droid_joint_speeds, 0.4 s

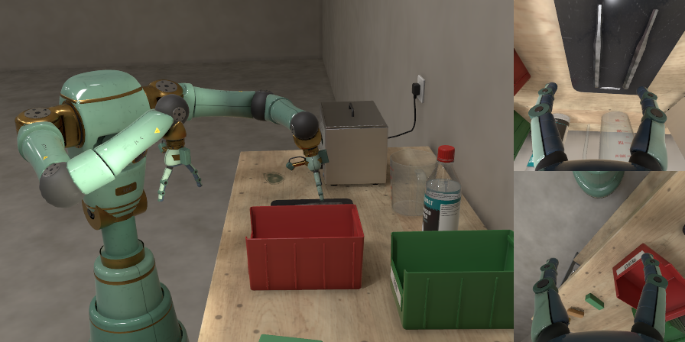R joints 83 19 -63 105 86 -115 -8, 357 -13 1094, 0 0 -100, 0 100 0, 83, tips 0 -50 96, 0 49 97. L joints 71 66 -67 94 70 -89 -19, 427 347 995, 15 15 -98, -71 71 0, 83, tips 0 46 97, 0 -49 96. Torso joints 429. Camera 1273 -592 1562, -70 61 -38, 67 74 -5

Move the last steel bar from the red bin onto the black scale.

[0.00, 0.00, 0.00, 0.00, 0.00, 0.00, 0.00, 0.00, 0.000, 0.000, 0.000, 0.000, 0.000, 0.000, 0.17, 0.22, 0.00, 0.47, 0.18, -0.22, 0.24, 0.00, 0.000, 0.006, -0.003, 0.000, 0.000, 0.000, 0.002]
